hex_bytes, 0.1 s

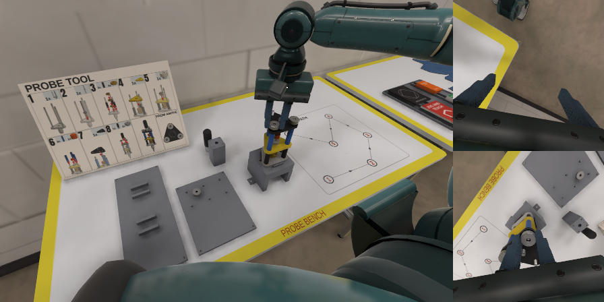R 116 315 402, 0 100 0, -99 0 13, 24. L -433 387 -14, 0 100 0, -74 1 -68, 110. Base. Head -26 46. Camera 1355, 0 72 70, 100 0 0

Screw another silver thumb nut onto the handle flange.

8008008007F87FEA7BFFF800800800800800800000800800800800800
